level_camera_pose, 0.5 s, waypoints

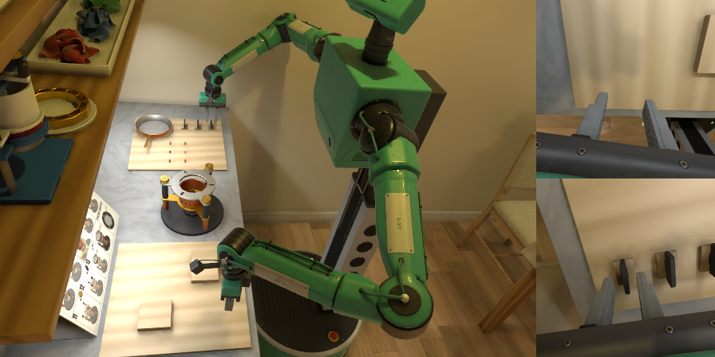R -115 956 1475, 0 100 -1, -99 0 -16, 26. L 31 914 569, 0 100 -1, 2 1 100, 42. Base. Camera 1015, 9 65 76, 99 -14 0
R471739619500600499401500484026 L508728392500600499502501600042 B500500500

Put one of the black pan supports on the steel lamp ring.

R471746619500600500401500483026
